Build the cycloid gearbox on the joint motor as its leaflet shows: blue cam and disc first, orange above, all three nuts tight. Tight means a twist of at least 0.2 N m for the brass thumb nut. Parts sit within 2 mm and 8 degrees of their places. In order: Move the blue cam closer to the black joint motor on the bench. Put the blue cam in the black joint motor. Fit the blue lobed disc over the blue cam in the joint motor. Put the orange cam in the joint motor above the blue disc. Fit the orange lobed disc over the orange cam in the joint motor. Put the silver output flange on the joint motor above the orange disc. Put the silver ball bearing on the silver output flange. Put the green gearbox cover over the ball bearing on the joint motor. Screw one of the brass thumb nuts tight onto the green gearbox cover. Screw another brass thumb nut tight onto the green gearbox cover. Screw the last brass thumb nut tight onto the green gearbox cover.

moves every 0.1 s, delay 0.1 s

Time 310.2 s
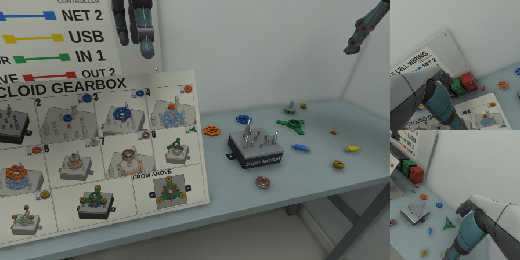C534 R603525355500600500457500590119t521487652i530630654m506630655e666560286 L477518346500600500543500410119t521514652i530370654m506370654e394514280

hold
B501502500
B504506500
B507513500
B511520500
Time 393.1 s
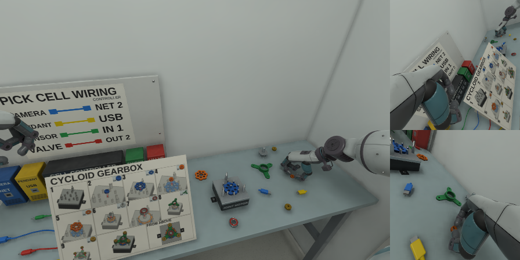C534 R619675410500600500435500576002t524540634i527570637m508554593e660559300 L391584339500600500459500409008t524462633i526421636m509446593e340541210

Rt500503498i500497497m500500498
Rt501506497i501495496m500499496
hold
Rt501507497i501494497m500500496
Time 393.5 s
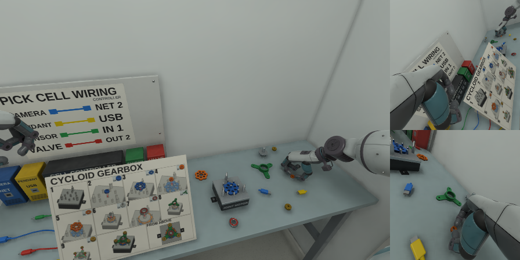C534 R619675410500600500435500576002t524539634i527570636m508554590e660560300 L391584339500600500459500409008t524462633i526421636m509446593e340541210

Rm501500496
Rm501500496
Rm500500496
R500499500t501508497i502492497m500500496
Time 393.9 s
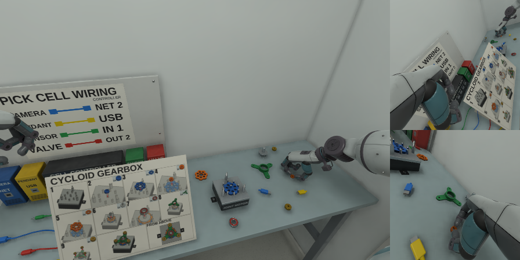C534 R619675410500600500435500576002t524540634i527570636m509554585e660560300 L391584339500600500459500409008t524462633i526421636m509446593e340541210

R499492500t501511495i502490495m500500496
R495483499500499500500m500500497
R485476495500493500500t501512495i502489494m500501497
R472474489500486500500
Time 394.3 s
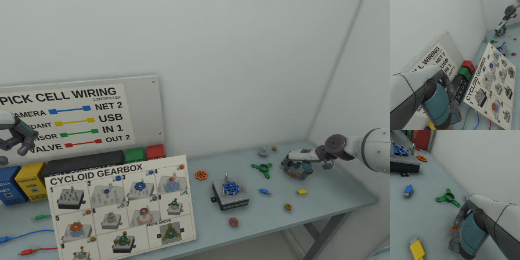C534 R617670410500600500434500575002t524540634i527570636m509554581e660553301 L391584339500600500459500409008t524462633i526421636m509446593e340541210

R458475485500479500500
R448477484500475500500m500501499
R443481482499473501500
R442483481499472501500
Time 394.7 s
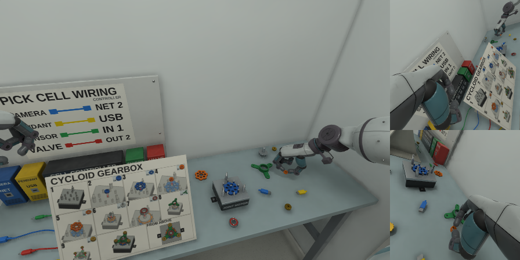C534 R600661404501600501415500552002t524540634i528571637m509555579e660553302 L391584339500600500459500409008t524462633i526421636m509446593e340541210

R442484481499472500500e495540503
R442484482499472500500
R440482481499472500500
R439482478499473500500
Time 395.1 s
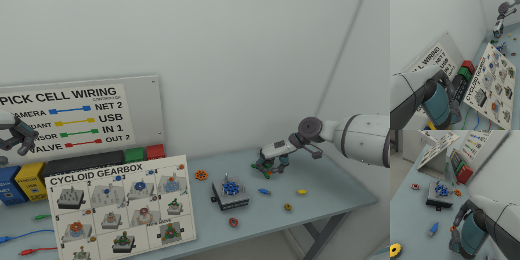C534 R577654396501600501401501516002t524540634i528571637m509556579e656570304 L391584339500600500459500409008t524462633i526421636m509446593e340541210

R439482478499473500500
R441485480499473500500
R442491482499473500500
R445498483499475500500
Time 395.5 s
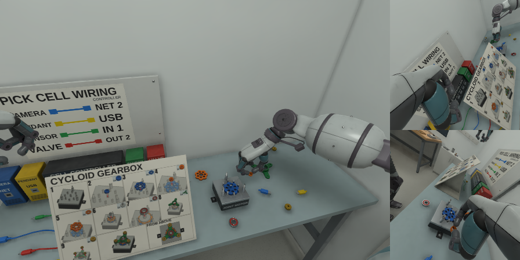C534 R553647388501600501402501478002t524540634i528571637m509556579e645588312 L391584339500600500459500409008t524462633i526421636m509446593e340541210

R460509487499480500500
R477517493499487500500e479519513
R492519497499494500500
R498515498
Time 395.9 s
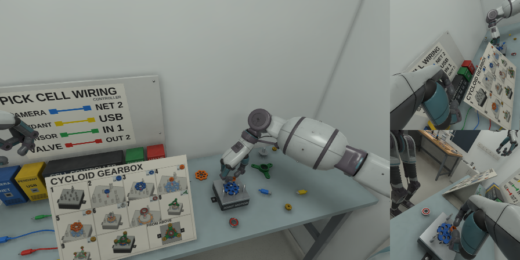C534 R539651383500600500411501455002t524540634i528571637m509556579e636597318 L391584339500600500459500409008t524462633i526421636m509446593e340541210

R501511499
R500507500
hold
R499501500
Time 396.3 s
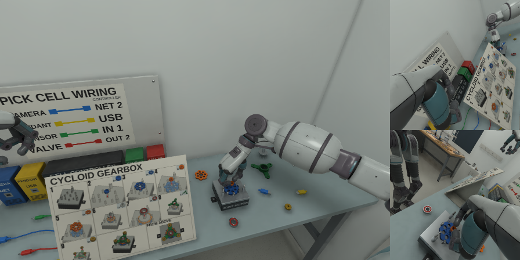C534 R539656383500600500411500454002t524540634i528571637m509556579e635599318 L391584339500600500459500409008t524462633i526421636m509446593e340541210

hold
hold
hold
R500501501501499500500
R499502502
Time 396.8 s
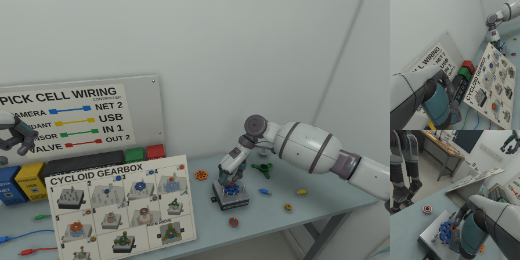C534 R539656383500600500411500454002t524540634i528571637m509556579e635599318 L391584339500600500459500409008t524462633i526421636m509446593e340541210

R499503502
R499503501
R500503500
R500503499
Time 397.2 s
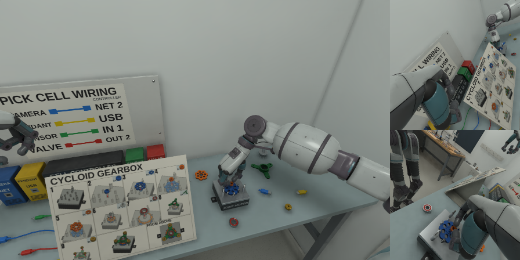C534 R538657383500600501411501454002t524540634i528571637m509556579e635599318 L391584339500600500459500409008t524462633i526421636m509446593e340541210

R500503499t502511496i501488493
R500503500
R500505500
R500505501
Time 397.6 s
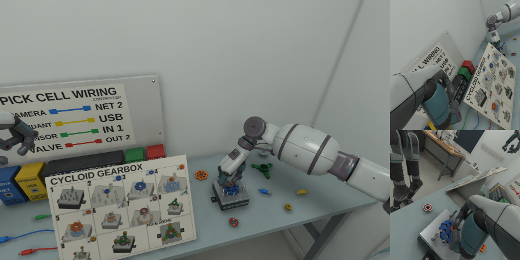C534 R538658383500600501411501454002t524540634i527570637m509556579e635600318 L391584339500600500459500409008t524462633i526421636m509446593e340541210

R501505500
R501504500
hold
hold
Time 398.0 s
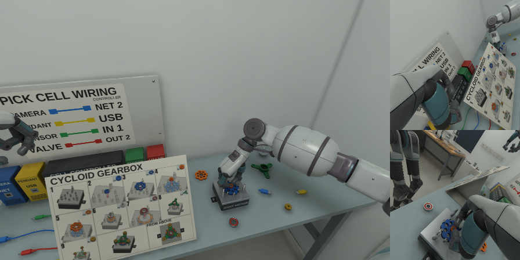C534 R538660383500600501411501454002t525540634i527570637m509556579e635600317 L391584339500600500459500409008t524462633i526421636m509446593e340541210

hold
Rt502509496i502491495
Rt501503499i501497499
Rt500499500i500501500
R500500501
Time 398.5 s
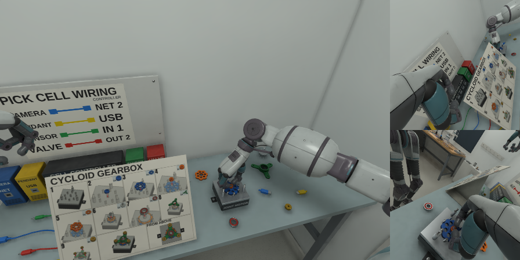C534 R538660383500600501411501454002t525540634i527570637m509556579e635600317 L391584339500600500459500409008t524462633i526421636m509446593e340541210

Rt500498500
Rt500498500i500502500
Rt500496499i499506499m500499504
Rt500495499i499508499m500500507
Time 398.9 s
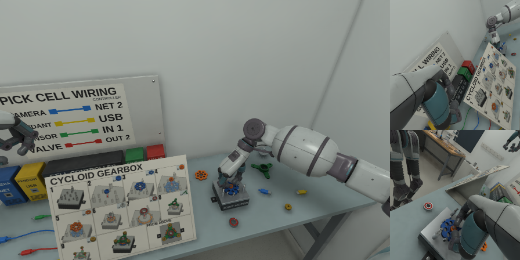C534 R538660383500600501411501454005t525539634i527572637m509555579e634600317 L391584339500600500459500409008t524462633i526421636m509446593e340541210

Rt499498499i499506499m500498509
Rm500499509
Rt500502500m500500507
R500499500t500502500
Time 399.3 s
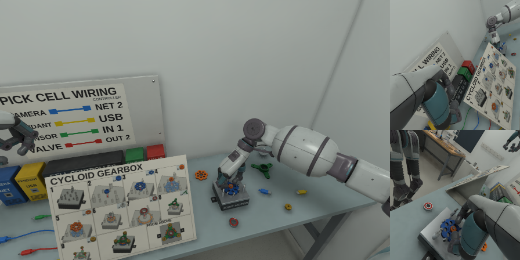C534 R538660383500600501411501454010t524536633i526579636m509553589e634600317 L391584339500600500459500409008t524462633i526421636m509446593e340541210

R500498500
R500497500m500500501
R500496500
R500492500
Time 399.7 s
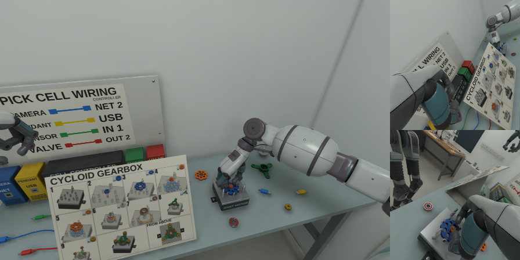C534 R538659383500600501411501454009t524537633i526579636m509554592e635600318 L391584339500600500459500409008t524462633i526421636m509446593e340541210

R500487499
R500480500
R500477500
R500481500
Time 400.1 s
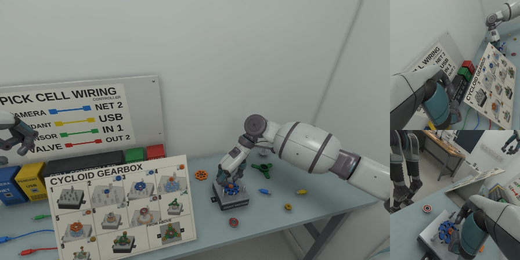C534 R538653383500600501411501454009t524538633i526579636m509554593e635597318 L391584339500600500459500409008t524462633i526421636m509446593e340541210

R500490500
R500496500
hold
hold
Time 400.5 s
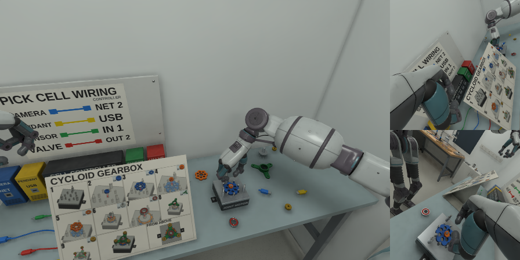C534 R538649383500600501411501454009t524538633i526579636m509554593e636597318 L391584339500600500459500409008t524462633i526421636m509446593e340541210

hold
R496491505500505500500t500496500i500504500
R491484512500511500500t500492501i499507500
R478488528500520500500t500490501i499510500
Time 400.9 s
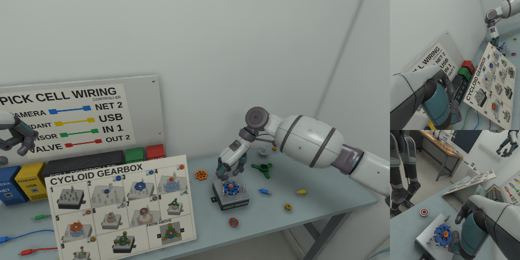C534 R537645385500600501408501460014t524534633i526583636m509554593e635596319 L391584339500600500459500409008t524462633i526421636m509446593e340541210

R466501542499527500500t500489500i499510500
R459512550500531501500t499489506i498511506
R459517551501532501500t496490511i497510511
R466522544501528501500t496494509e473516512
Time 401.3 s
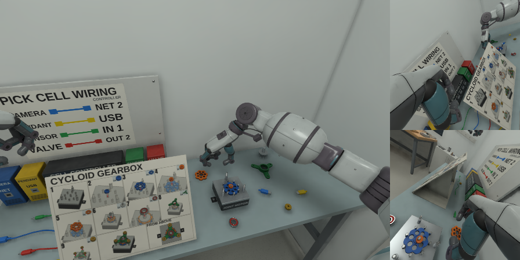C534 R522649403501600499400501499034t523521640i523597642m509554593e623604326 L391584339500600500459500409008t524462633i526421636m509446593e340541210

R475522535502524500500t498498504
R486522521502518500500t500499502
R493520510502513501500t501500501
R499518504502508501500t501499501
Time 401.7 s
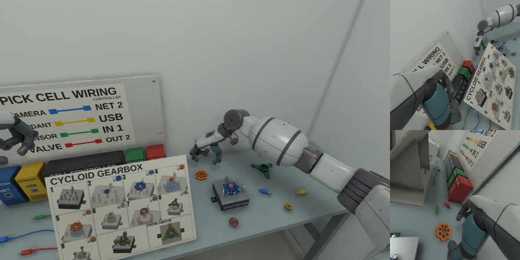C534 R515657413500600499403501526039t521518645i522599647m509554593e616608328 L391584339500600500459500409008t524462633i526421636m509446593e340541210

R500513501502506500500t501499500
R500507500
hold
hold
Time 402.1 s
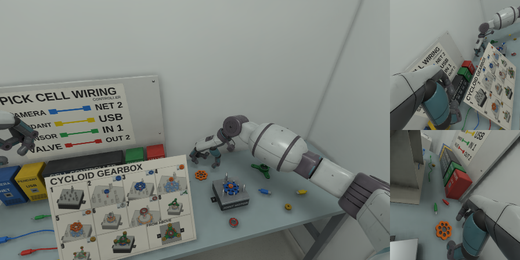C534 R515660414500600500405500531039t522517645i522599647m509554593e617609327 L391584339500600500459500409008t524462633i526421636m509446593e340541210

hold
R495507498
R491515496
R489522494
R491521495
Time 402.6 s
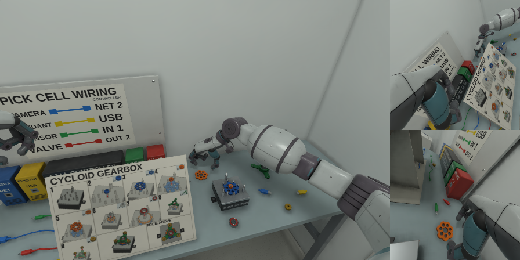C534 R513664413500600500405500531039t522517645i522599647m509554593e615612326 L391584339500600500459500409008t524462633i526421636m509446593e340541210

R494518496
R497514497
R499510498
R500507499
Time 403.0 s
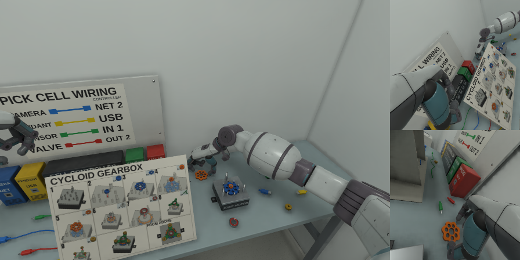C534 R510671411500600500405500531039t522517645i522599647m509554593e614615325 L391584339500600500459500409008t524462633i526421636m509446593e340541210

R500504500
R500502501
R500501501
hold
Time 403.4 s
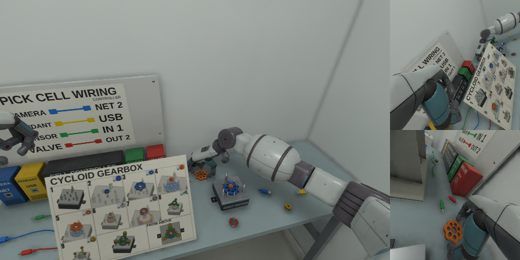C534 R510673411500600500405500531039t522517645i522599647m509554593e614615325 L391584339500600500459500409008t524462633i526421636m509446593e340541210

hold
R500502500t501503494i501497494
R500504500t502505492i502495492
R499505500t502505492i502496492
R499504500t501504493i501496493
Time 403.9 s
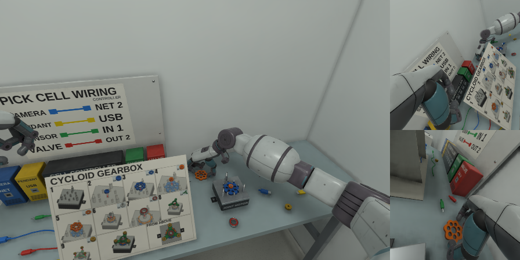C534 R510674411500600500405500531033t524521639i524595640m509554593e613616325 L391584339500600500459500409008t524462633i526421636m509446593e340541210

Rt500502500i500498500
Rt500503501i500497501m500500497
R500501500m500499496
hold
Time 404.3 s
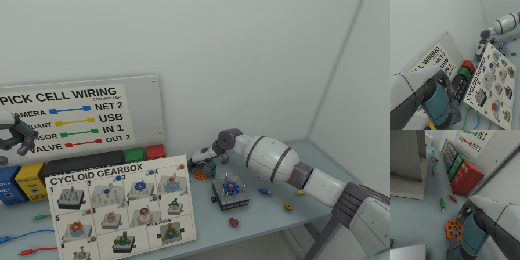C534 R510674412500600500405500531030t524523637i524593638m509554591e613616325 L391584339500600500459500409008t524462633i526421636m509446593e340541210

Rt500504499i501497499m500500496
Rt500505498i501496499m500500496
Rm500500496
Rm500500496
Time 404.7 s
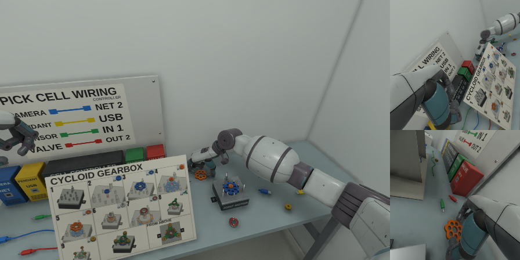C534 R510674412500600500405500531030t524523637i524593637m509554586e613616325 L391584339500600500459500409008t524462633i526421636m509446593e340541210

R501501500m500500496
R501492500
R501481500499502500500m500501498
R500469501500509500500i500495498m500501498
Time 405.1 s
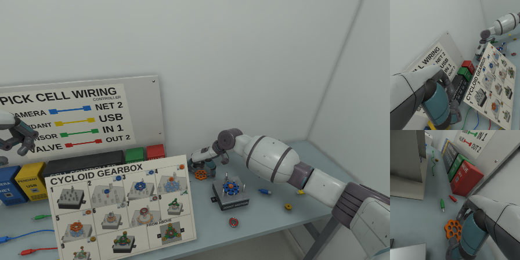C534 R510672411500600500405500531030t524523636i524593638m509554582e614615325 L391584339500600500459500409008t524462633i526421636m509446593e340541210

R500463500500518500500
R503458497500527500500m500501498
R508456494500532500500
R516461484500533500500
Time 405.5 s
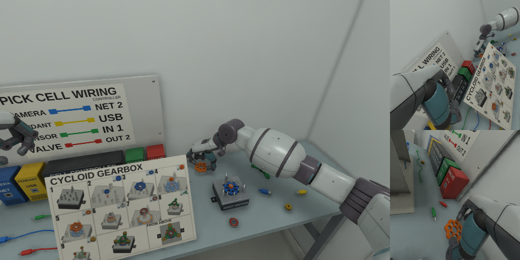C534 R511657411500600500418500557031t524523636i524593637m509555579e620610324 L391584339500600500459500409008t524462633i526421636m509446593e340541210

R525467475500534500500
R532478468500534499500
R534486466500534499500
R535494465500534499500
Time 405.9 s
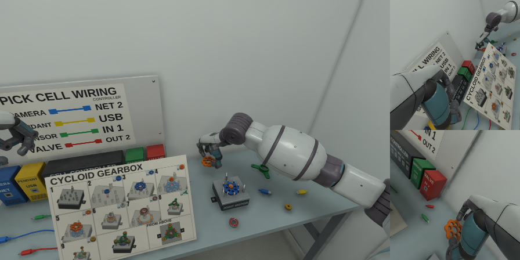C534 R522645401500600500454500589031t524523636i524593637m509556579e632605316 L391584339500600500459500409008t524462633i526421636m509446593e340541210

R535497465499534499500
R534505466499533499500
R531512469499531499500
R522519478499524499500
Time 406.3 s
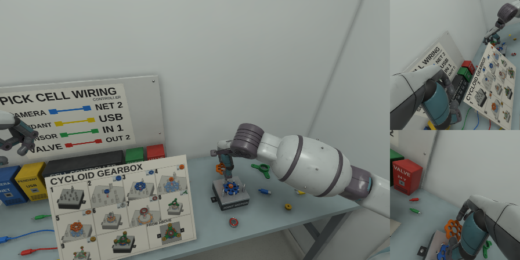C534 R535644387499600501499499600031t524523636i524593637m509556579e640605307 L391584339500600500459500409008t524462633i526421636m509446593e340541210

R513522488499517498500
R505522495499509498500
R502518498e497506498
R500513499499500499500e499501499
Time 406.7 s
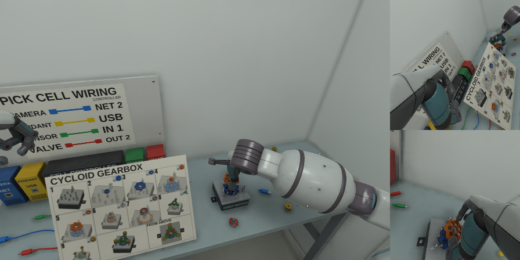C534 R540652382500600501520499598031t524523636i524593637m509556579e639609305 L391584339500600500459500409008t524462633i526421636m509446593e340541210

R501509499
hold
hold
hold
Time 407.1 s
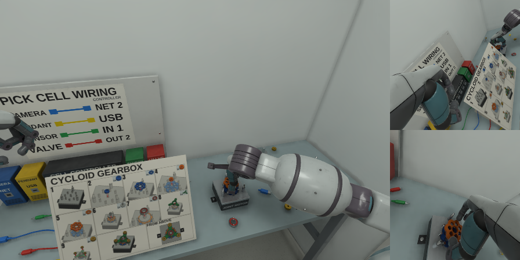C534 R540655383500600500520500598031t524523636i524593637m509556579e639609305 L391584339500600500459500409008t524462633i526421636m509446593e340541210

hold
R499501500500501499500
R498502499501501499500
R498502499501501499500
R500502499
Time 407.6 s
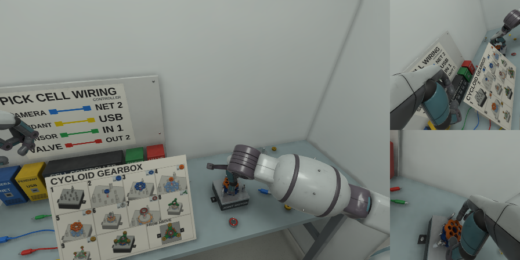C534 R540656382501600501521499598031t524523636i524593637m509556579e638611305 L391584339500600500459500409008t524462633i526421636m509446593e340541210

hold
hold
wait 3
R500501500
R500503500
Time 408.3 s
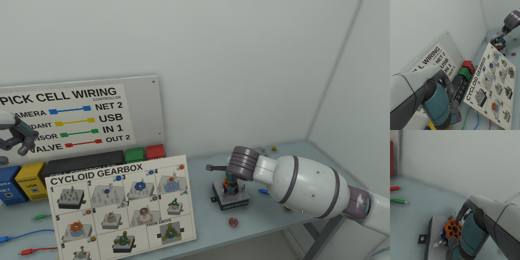C534 R540656382502600501521499598031t524523636i524593637m509556579e638611305 L391584339500600500459500409008t524462633i526421636m509446593e340541210

R500505499
R499506499
R499506500
R500506501
